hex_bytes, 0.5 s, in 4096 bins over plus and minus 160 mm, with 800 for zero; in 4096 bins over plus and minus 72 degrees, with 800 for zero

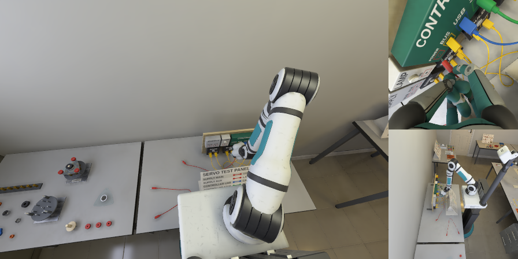R 272 898 494, -4 86 51, -18 50 -85, 16, tips 0 32 87, 11 -3 145, -8 -8 125, -5 -1 140, 18 4 102. Base. Camera 1875, 0 80 60, 100 0 0

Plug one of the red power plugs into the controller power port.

8037D881E7D58047FBD46800800800800800800800800800800800800800800800800800800
